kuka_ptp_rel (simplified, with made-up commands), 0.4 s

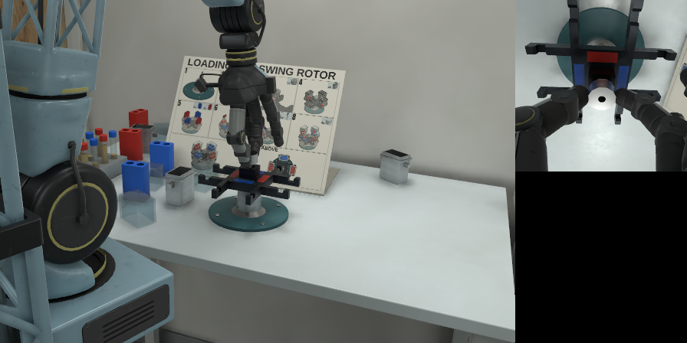R joints -4 6 8 126 -9 47 -3, 532 68 141, 6 -9 -99, 93 36 2, 26, tips 0 -25 176, 30 95 176, 0 25 178, -30 95 176. Torso joints 355. Base. Camera -278 -663 514, 70 61 -36, 67 -74 3

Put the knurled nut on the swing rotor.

PTP_REL {A1 -0.06, A2 0.17, A3 0.01, A4 0.37, A5 -0.14, A6 -0.54, A7 0.22}
GRIP(11.6)
